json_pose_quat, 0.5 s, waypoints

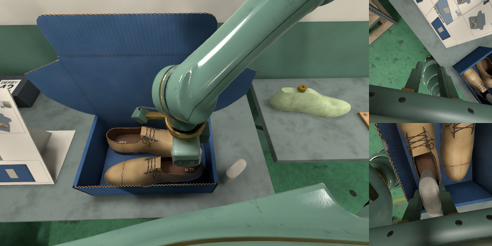R 281 -49 161, 0 0 -100, 98 -18 0, 31. L 235 456 357, 17 1 -99, 49 -87 7, 30. Base. Head -12 57. Camera 122 -14 546, 53 -11 -84, -20 -98 0
{"right": {"position": [0.281, -0.049, 0.161], "rotation": [0.002, 0.768, 0.641, 0.000], "gripper": 0.031}, "left": {"position": [0.235, 0.456, 0.357], "rotation": [0.017, 0.964, 0.253, 0.084], "gripper": 0.030}, "base": [0.000, 0.000, 0.000], "head": [-0.202, 1.000]}

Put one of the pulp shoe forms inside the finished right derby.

{"right": {"position": [0.281, -0.045, 0.138], "rotation": [0.014, 0.763, 0.646, 0.020], "gripper": 0.027}, "head": [-0.205, 0.998]}
